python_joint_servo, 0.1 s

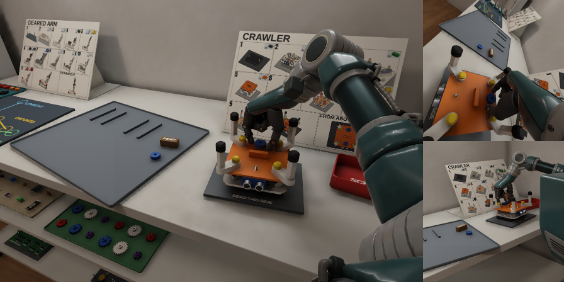R joints 86 24 -69 70 107 -82 -48, 592 18 79, 0 0 -100, -8 100 0, 18, tips 15 24 124, 15 70 126, 7 43 73, -10 40 65, -21 39 59. Torso joints 554. Camera 171 -230 377, 62 59 -53, 68 -73 -1
arm.servo_j([1.497, 0.413, -1.205, 1.230, 1.868, -1.429, -0.838])
arm.gripper.move(0.018)
arm.move_thumb(0.015, 0.024, 0.124)
arm.move_index(0.015, 0.070, 0.126)
arm.move_middle(0.007, 0.043, 0.073)
arm.move_ring(-0.010, 0.040, 0.065)
arm.move_little(-0.021, 0.039, 0.059)
torso.move(0.554)

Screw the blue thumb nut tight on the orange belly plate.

arm.servo_j([1.500, 0.413, -1.208, 1.231, 1.861, -1.427, -0.828])
arm.gripper.move(0.011)
arm.move_thumb(0.015, 0.028, 0.124)
arm.move_index(0.015, 0.064, 0.126)
arm.move_middle(0.006, 0.043, 0.073)
arm.move_ring(-0.010, 0.040, 0.066)
